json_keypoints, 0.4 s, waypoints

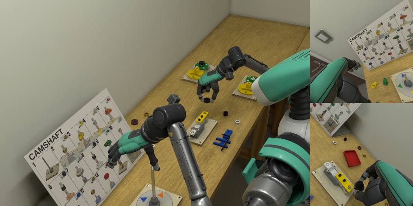R 491 -155 133, 0 0 -100, 94 35 0, 12, tips 15 28 124, 15 64 125, 7 45 63, -10 43 56, -22 42 50. L 408 433 303, 0 0 -100, -97 -26 0, 96, tips 15 12 123, 21 -106 124, 4 -106 125, -13 -107 122, -28 -104 102. Base. Camera -103 1050 1059, 47 -67 -57, -83 -55 -4
{"right": {"points": [491.1, -155.5, 253.4, 476.3, -160.6, 133.4, 506.1, -149.5, 133.5], "thumb": [15.0, 27.8, 124.4], "index": [15.0, 64.3, 125.4], "middle": [6.8, 44.8, 62.8], "ring": [-10.0, 43.2, 55.6], "little": [-21.9, 42.1, 50.4]}, "left": {"points": [407.5, 433.3, 422.6, 351.7, 417.8, 302.6, 463.7, 447.9, 302.7], "thumb": [15.1, 12.0, 123.1], "index": [21.1, -105.7, 124.2], "middle": [4.0, -106.2, 125.3], "ring": [-12.5, -106.9, 121.5], "little": [-28.1, -104.4, 102.2]}, "base": [0.0, 0.0, 0.000]}

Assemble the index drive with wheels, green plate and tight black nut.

{"right": {"points": [501.6, -318.5, 252.4, 491.9, -319.9, 132.4, 511.7, -317.6, 132.4], "thumb": [16.1, 42.8, 120.5], "index": [17.1, 49.8, 121.2], "middle": [6.7, 44.8, 62.7], "ring": [-10.2, 43.5, 55.5], "little": [-21.2, 41.2, 51.1]}, "left": {"points": [407.5, 432.9, 422.8, 351.6, 417.6, 302.7, 463.7, 447.7, 302.8]}}
